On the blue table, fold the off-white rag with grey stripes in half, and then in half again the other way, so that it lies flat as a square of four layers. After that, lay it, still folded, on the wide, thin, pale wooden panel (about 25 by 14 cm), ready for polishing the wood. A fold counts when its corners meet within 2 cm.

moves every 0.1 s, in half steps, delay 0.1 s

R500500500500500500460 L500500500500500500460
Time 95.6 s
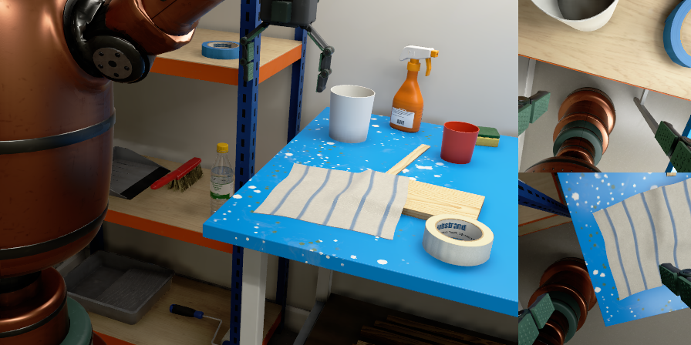C524 R515577532500600500593500462138e518492444 L441567603500600500593500462138e353515616

R507502492500506500460 L503504482500508500460
R521506479500518500460 L509512455501518498460
R539510461502532501460 L518522418503534497460
R553514447502544501460 L527530387504546495460
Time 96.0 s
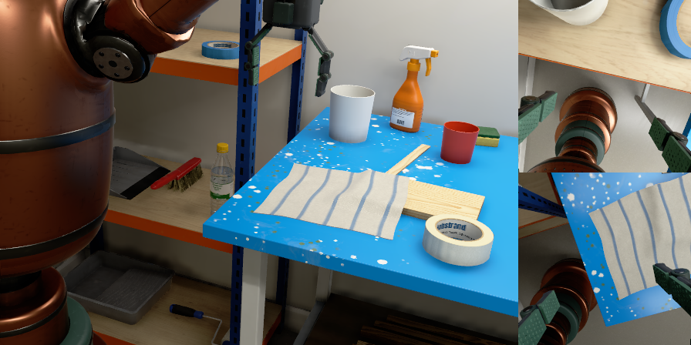C524 R518578529500600500589500455119e514489443 L442568597501600500589499454116e355516616

R564516438502552501460 L541540368504556495460
R571518431500556500460e451474467 L554546362504560495460
R575520431501558498460e462486468 L567552366504562495460
R574520428501560498460e473502463 L580556372504562495460
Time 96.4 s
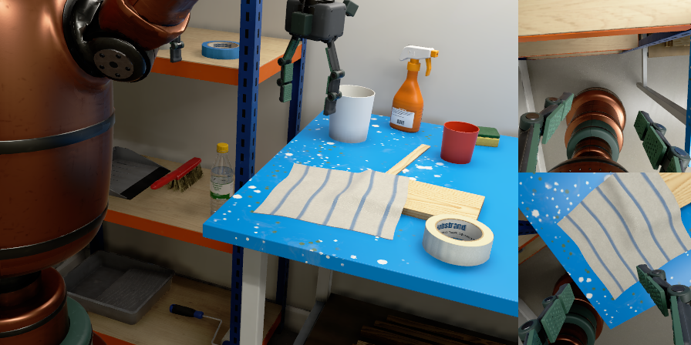C524 R531581517499600501567502426078e505484437 L452577572504600502565499424076e368519614

R572522427501560498460e476502470 L592560381504562495460
R569524429500560500460e477496479 L603562393504560495460
R567530430500558500461 L611562402504560493463
R562534431500558500500 L613564407504560493500
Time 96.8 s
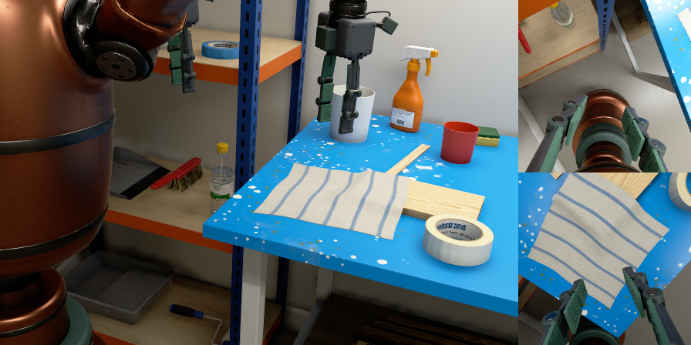C524 R541585506499600502542503409046e501484433 L467586556507600503539500408044e389525605

R558538430501558498500 L615564407502558492500
R557540429501558498500 L617564408502558492500
R555544429501558498500 L617564410502558492500e593534413
R552548430501558498500 L617564410505558491500
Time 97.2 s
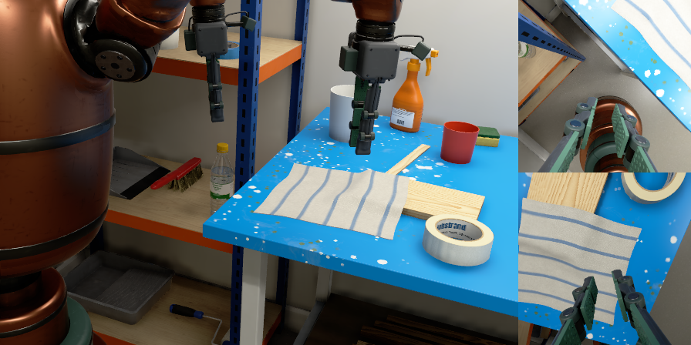C524 R552593493500600503504503400025e500481434 L489598538511599501501500400025e406532591

R548554431500558500500 L615564407505560491500
R547558433500558500500 L611564402505560491500
R540562443500552500500 L589560397504550493500
R533566453501540498500 L557554387502532494500
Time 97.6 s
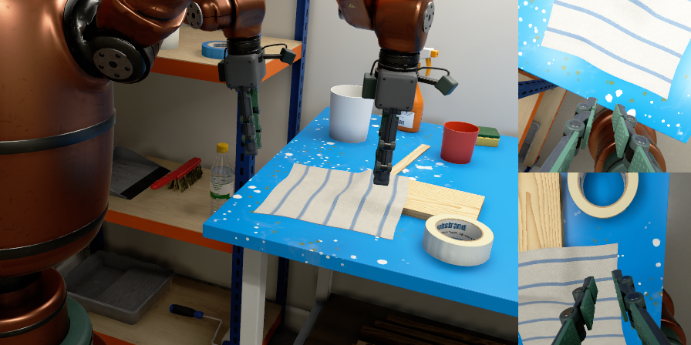C524 R559602483500600503475503403025e503482437 L505608523513599499471503404025e420538572

R520564468501526498500 L523542388502516494500
R510560480 L500532396
R503552490 L491524412e518506453
R501544496 L490520428e513494462
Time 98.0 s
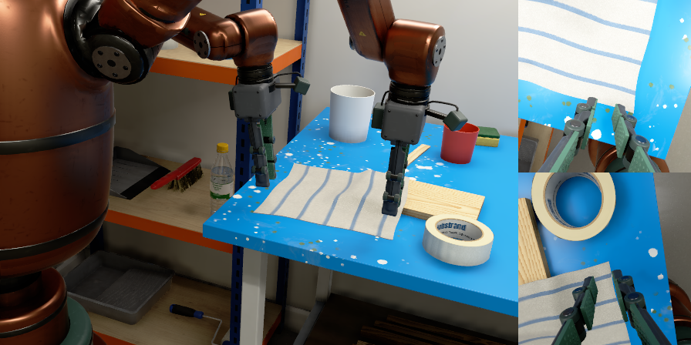C524 R562614479501600504464504407025e508485440 L507615503515599499465504407025e426542560

R498530499 L491514452e507486475
hold
R498504501
hold
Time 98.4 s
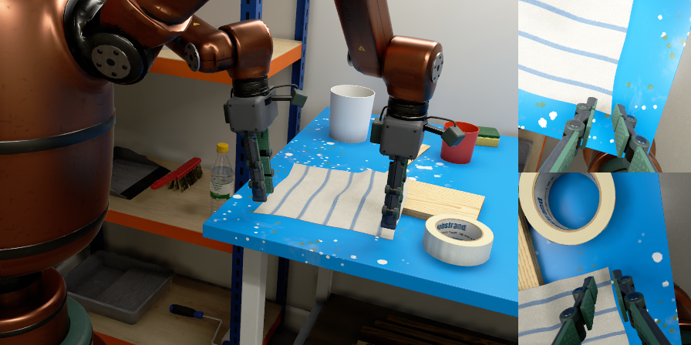C524 R562617479501600504464504407025e510486441 L506616499515599499465505407025e427540556

hold
R500502500 L501502498
R499512496 L498512491e504472487
R500526492 L499524483498500499500e507440471
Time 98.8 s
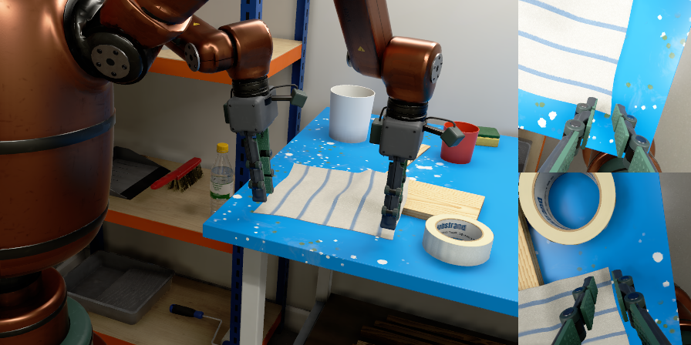C524 R562617479501600504464504407025e511486441 L506617498515599499465504406025e427540556

R500534492 L499532483e506418458
R500534494 L499530489e505420454
R499522498 L499520498e504448466
R498510499 Le504472480
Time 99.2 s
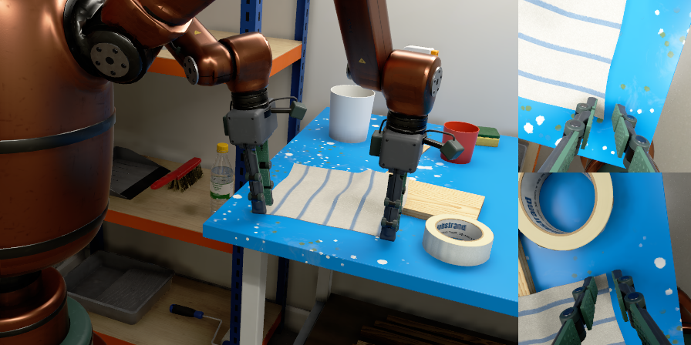C524 R563623478501600504465504407025e514489442 L506622496515599498465504406025e428527549

hold
hold
hold
hold
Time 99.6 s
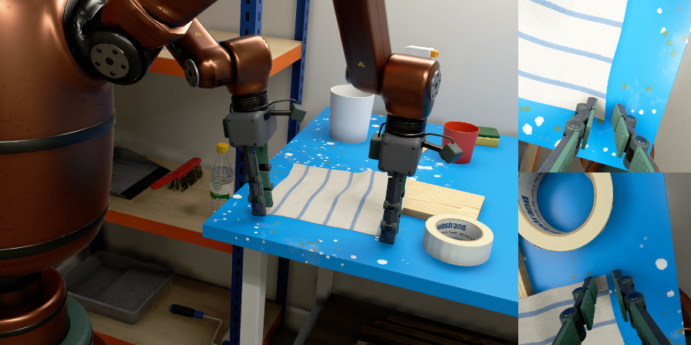C524 R563623478501600504464504407025e514489442 L506623496515599498465504406025e428526548

hold
hold
L496500499
hold
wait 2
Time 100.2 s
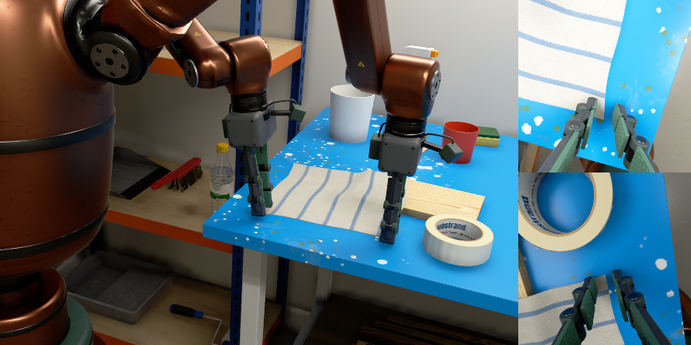C524 R563623478501600504464504407025e513489442 L506623496515599498465504406025e428526548

hold
R498502499 L500502500
R498504499 L500504500
R498508501 L501504502
R499508502
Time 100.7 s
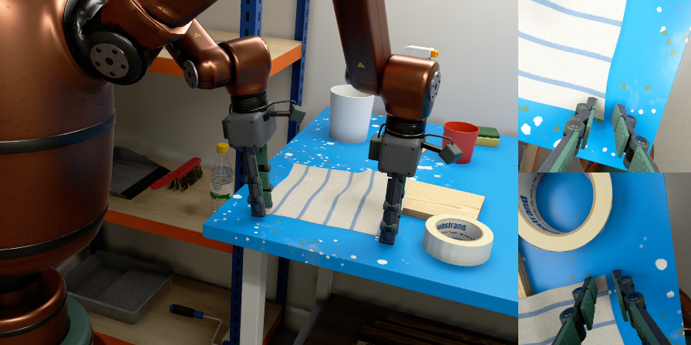C524 R562624478501600504464504407025e514489442 L506623496515599498465504406025e428526548

hold
L500500500
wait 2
L501500502
hold
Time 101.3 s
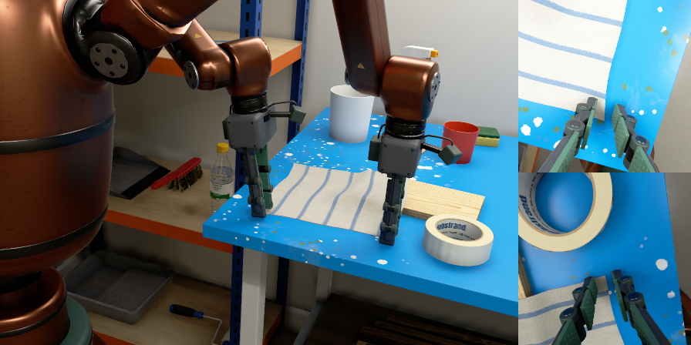C524 R562624478501600504464504407025e514489442 L506623496515599498465504406025e428526548

hold
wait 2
L501498502
hold
hold
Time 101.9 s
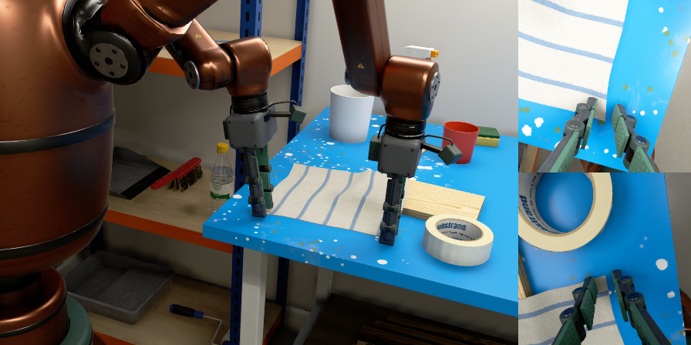C524 R563624478501600504464504407025e514489442 L506623497516599498465504406025e428527548

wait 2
L501500502
R500506500
hold
L500500500
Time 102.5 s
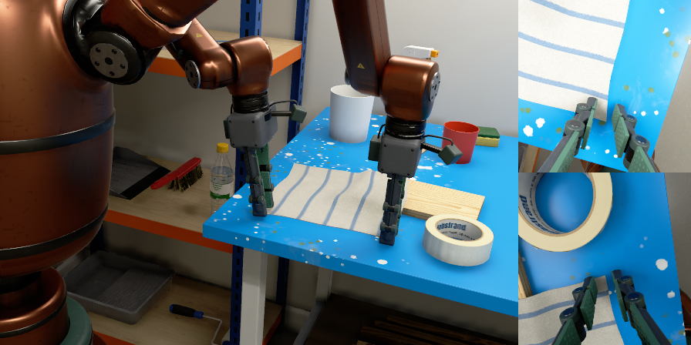C524 R562624478501600504464504407025e514489442 L507623497516599498465504406025e428527548

hold
hold
L495498496497500491500e494460500
L490498493494500484500
L489496495494500484500
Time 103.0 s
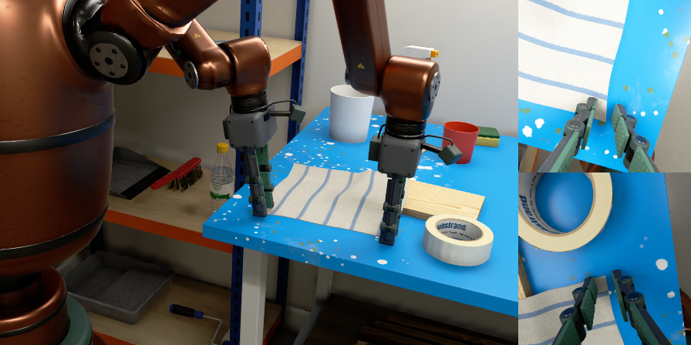C524 R562624478501600504464504407025e514489442 L506623496521598497465504406025e428522548

hold
hold
hold
hold
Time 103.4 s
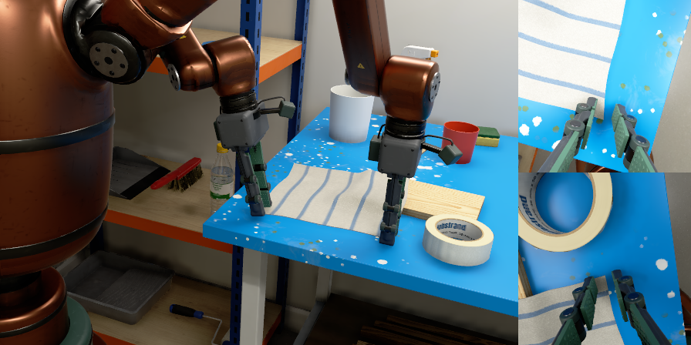C524 R563624478501600504464504407025e514489442 L505623496524597495465504406025e427519550

hold
L500504500
L501506498
L502510499
L502508499
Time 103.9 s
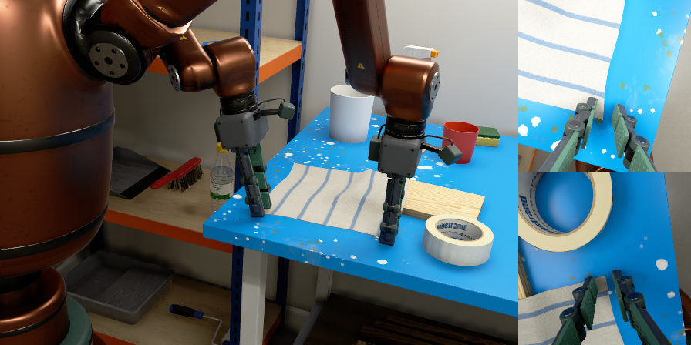C524 R563624478501600504464504407025e514489442 L505624496523597495465504406025e427520550

L502508501
hold
hold
R499506502500498500475 L502508501500500500475
L502510501
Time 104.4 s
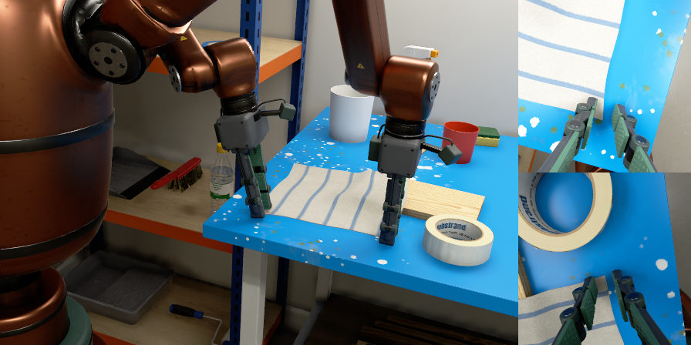C524 R562624478502600504464504407025e514489442 L505624496523597495465503406025e427521550

R499508502
R500508500500500500500 L503510503502500499500
hold
hold
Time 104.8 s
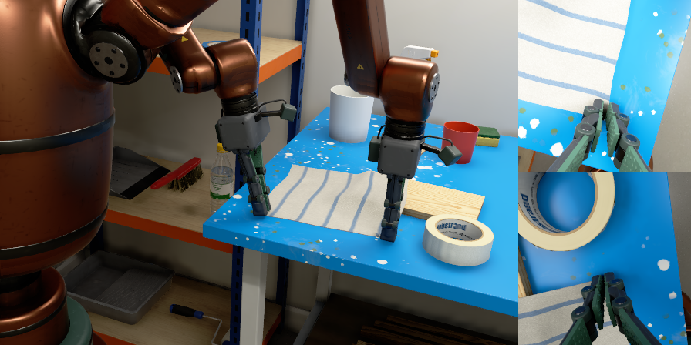C524 R563624478502600504465504406000e514489443 L506624496524597495465504406003e427521550

hold
hold
hold
hold
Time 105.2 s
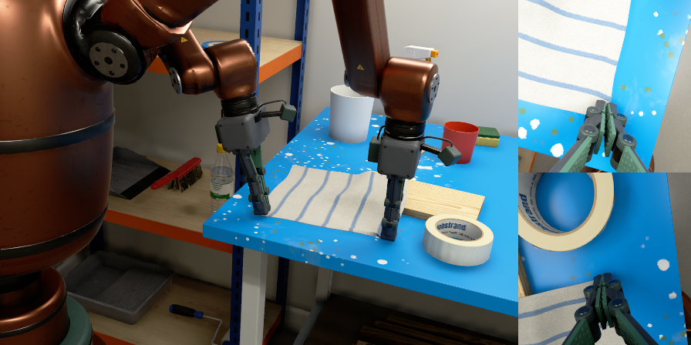C524 R563624478502600504465504406000e514489443 L506624496524597496465504406001e427521550

L498508499
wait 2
R500490500
R501476502
R503466505
R501464504
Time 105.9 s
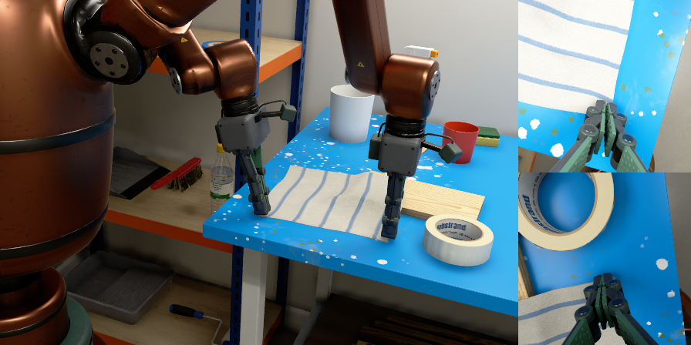C524 R563621478502600504465504406000e513488442 L506624496524597496465504406001e427521550

R499476502
hold
hold
hold
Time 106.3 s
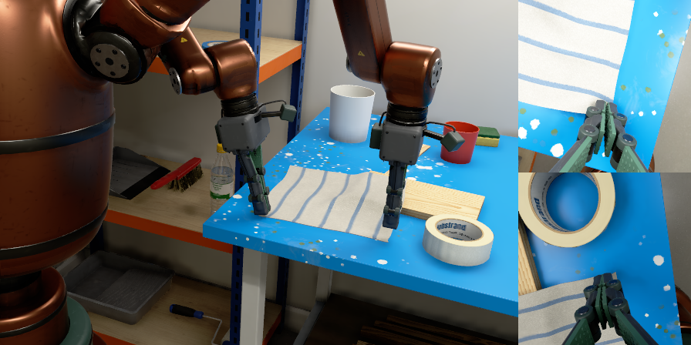C524 R563619478502600504465504406000e511487441 L506624496524597496465504406001e427521550

R490504493500500500525
R481510488
R479518485
R484522489499500502500
R493518494
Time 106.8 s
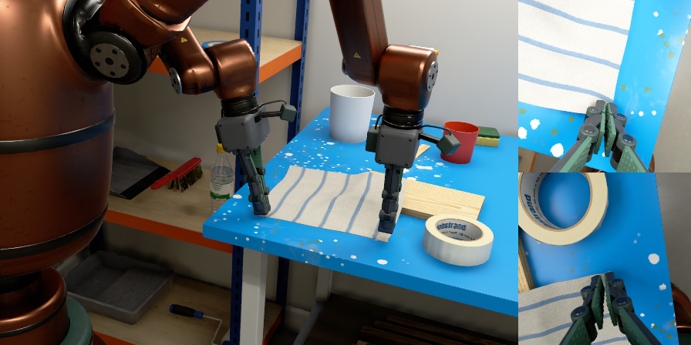C524 R560620477502600504465504406013e511486442 L506624496524597496465504406001e427521550

hold
R498504499
hold
hold
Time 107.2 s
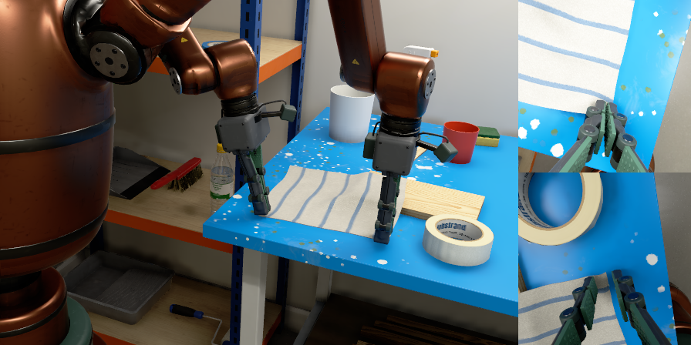C524 R560622476501600503465504406025e512487442 L506624496524597496465504406001e427521550

hold
R500500500
R500504500
R500506500
R500508500
R500508500
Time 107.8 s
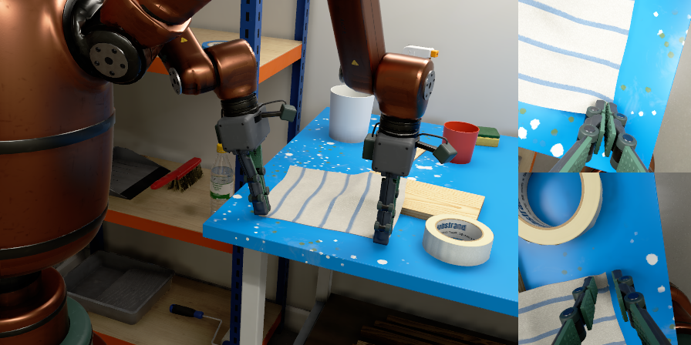C524 R559623476501600503465504406025e512487442 L506624496524597496465504406001e427521550

R500508500
R500508500
R500510500
hold
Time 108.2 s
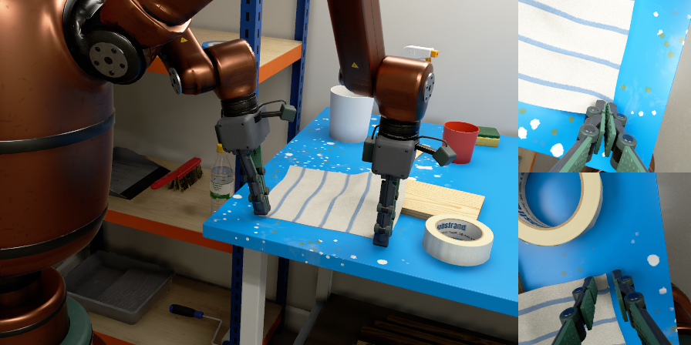C524 R560624476501600504465504406025e513488442 L506624496524597496465504406001e427521550

hold
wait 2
R500510500500500500475
hold
hold
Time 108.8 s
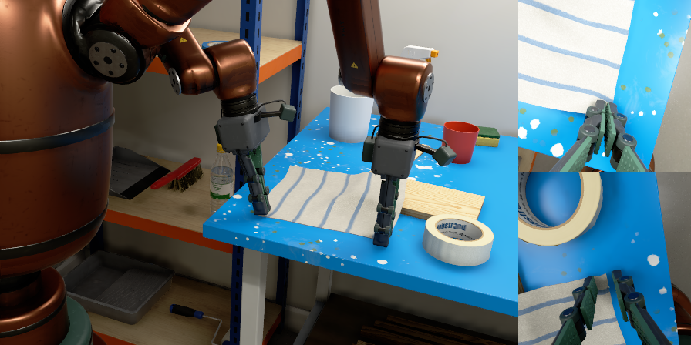C524 R560624476501600504465504406022e513488442 L506624496524597496465504406001e427521550

R498510499
hold
hold
hold
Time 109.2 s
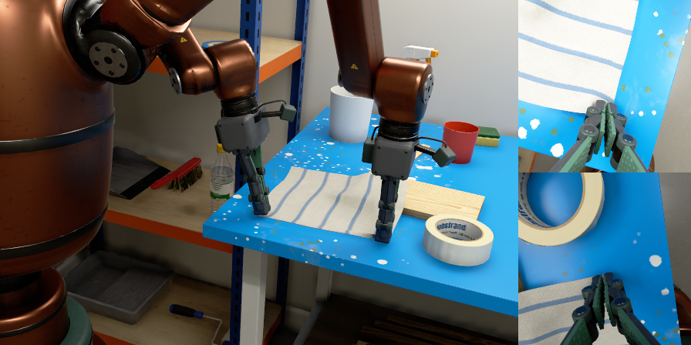C524 R560624477502600504465504406002e513488443 L506624496524597495465504406001e427521550

hold
hold
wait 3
R504488514499500504500 L504486516
R510466528498500506500 L509464532500498500500
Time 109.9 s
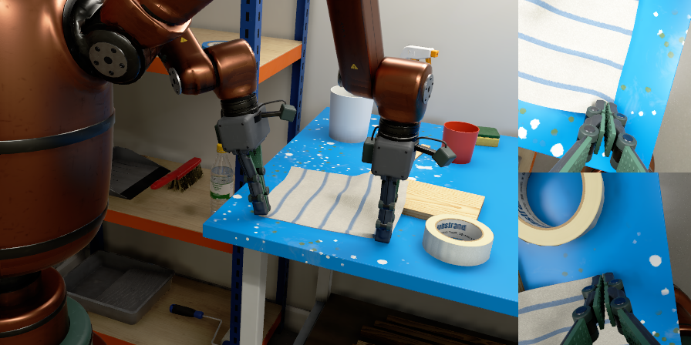C524 R560624476502600504465504406002e513488442 L506624496524597495465504406001e427521550

R519440549498500508500 L516438551499498498500
R522422561497500510500 L519422562499498496500
R524418568497500510500 L521418569500500494500e475460543
R529424571498500512500 L524422574502500494500
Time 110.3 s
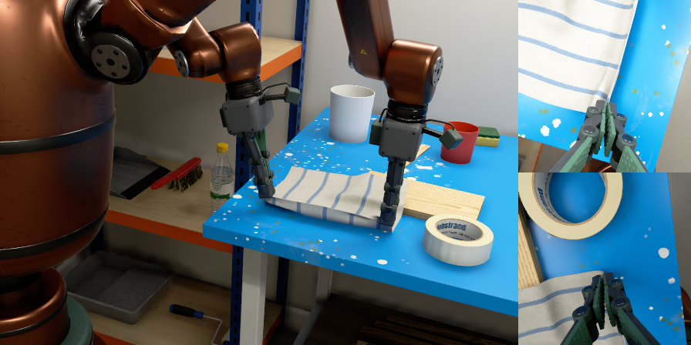C524 R563615484497600503465502407002e513489441 L509614504525597495466504406001e424516557

R533434579498500512500 L526434581502500494500
R533444585498500514500 L528446588502500494500
R535466592498500514500 L528474594500500494500
R537490594498500514500 L529502598500500494500e485516544
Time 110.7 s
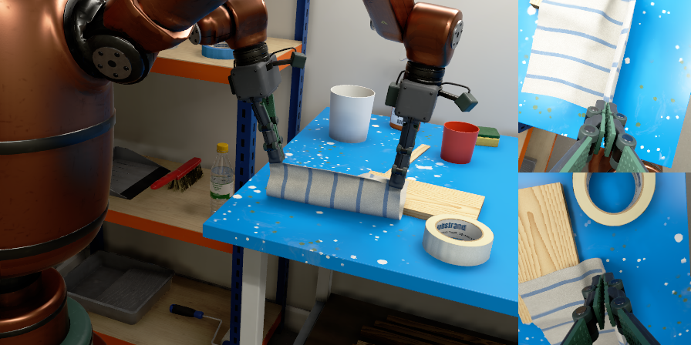C524 R568604498490599502465498406002e520496443 L513603518529596496466506406001e420513564

R537522592497500510500 L530534595e492530533
R534546587496500507500 L528554588503500497500
R532560583495500503500 L526566581
R530562580496500501500 L523570578
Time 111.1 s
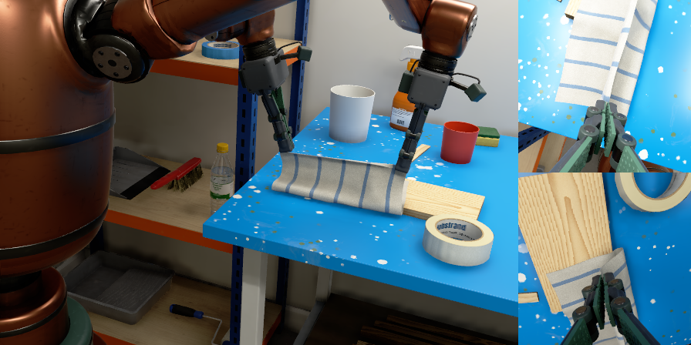C524 R575607513483599499465493406002e533513450 L519609533531595496466507406001e419519569

R527556577496500501500 L522564573502500499500
R525548570 L519556568
R522538559496500499500 L516542559502498499500
R517526547496500499500 L513532548
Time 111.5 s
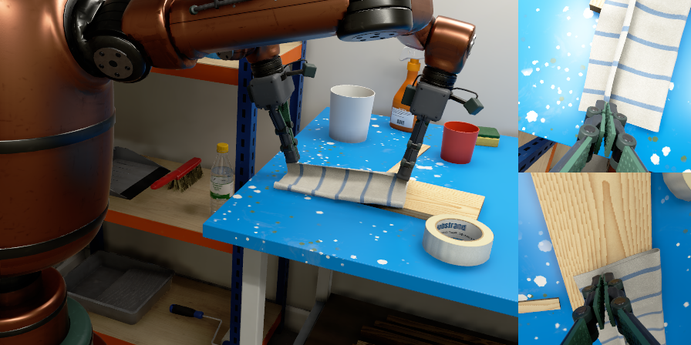C524 R579617526481598497465491407002e540530459 L523619546532595497466508406001e420529572

R510516528 L508518529
R504506514 L502510515502500499500
hold
hold
